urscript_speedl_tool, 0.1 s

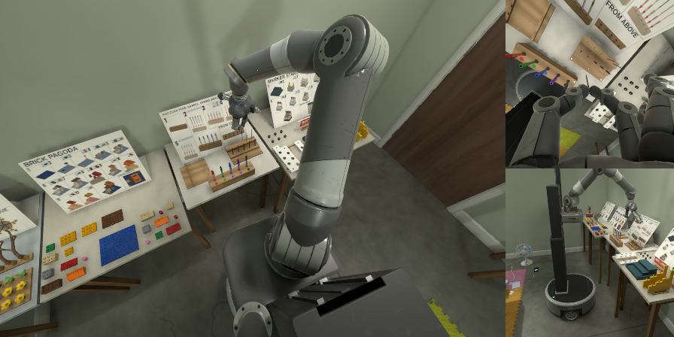R -51 665 654, -1 99 11, 47 -9 88, 0, tips 0 -13 175, 30 101 174, 0 8 178, -30 111 169. Base. Head -20 58. Camera 1720, 0 85 53, 100 0 0

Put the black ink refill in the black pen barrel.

speedl(in_tool([-0.089, -0.103, -0.017, -0.05, -0.02, -0.01]), a=5)
rq_move(255)
set_thumb([0.000, 0.000, 0.000])
set_index([0.000, 0.000, 0.000])
set_middle([0.000, 0.000, 0.000])
set_ring([0.000, 0.000, 0.000])
set_base([0.000, 0.000, 0.00])
set_head([0.00, 0.00])
